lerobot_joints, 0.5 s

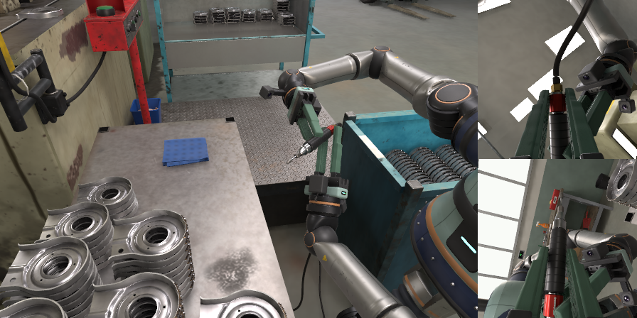R joints 62 91 -64 110 -6 67 -10, 355 -228 1098, 6 99 -11, 17 -11 -98, 22. L joints 55 -9 -89 67 31 60 75, 306 -257 1089, -24 -65 72, 60 -68 -42, 19. Torso joints 305. Camera 596 308 1456, -13 -80 -59, -99 16 0
{"right_j1.pos": 62.1, "right_j2.pos": 91.2, "right_j3.pos": -64.3, "right_j4.pos": 109.9, "right_j5.pos": -5.8, "right_j6.pos": 67.4, "right_j7.pos": -10.3, "right_grip.pos": 28, "left_j1.pos": 55.4, "left_j2.pos": -9.3, "left_j3.pos": -88.7, "left_j4.pos": 67.3, "left_j5.pos": 30.6, "left_j6.pos": 59.6, "left_j7.pos": 74.5, "left_grip.pos": 24, "t1.pos": 305.2}

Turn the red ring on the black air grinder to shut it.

{"right_j1.pos": 62.2, "right_j2.pos": 91.2, "right_j3.pos": -64.1, "right_j4.pos": 109.9, "right_j5.pos": -5.9, "right_j6.pos": 67.5, "right_j7.pos": -9.7, "right_grip.pos": 0, "left_j1.pos": 55.2, "left_j2.pos": -9.1, "left_j3.pos": -88.6, "left_j4.pos": 67.7, "left_j5.pos": 30.8, "left_j6.pos": 59.1, "left_j7.pos": 74.7, "left_grip.pos": 36, "t1.pos": 305.2}
